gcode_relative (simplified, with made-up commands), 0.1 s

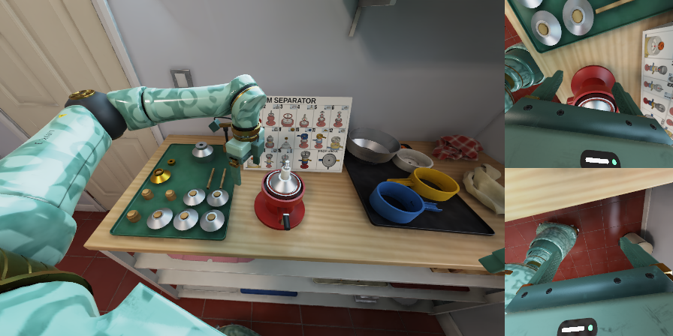R 400 -340 216, 0 0 -100, 37 -93 0, 110. L 473 185 164, 1 -1 -100, 99 -17 1, 91. Base. Head 23 43. Camera 147 32 509, 67 28 -68, 39 -92 0

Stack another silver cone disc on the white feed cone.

T2 G91 G1 X-14.8 Y25.0 Z-7.4 A0.0 B0.2 C-1.9 S93.2
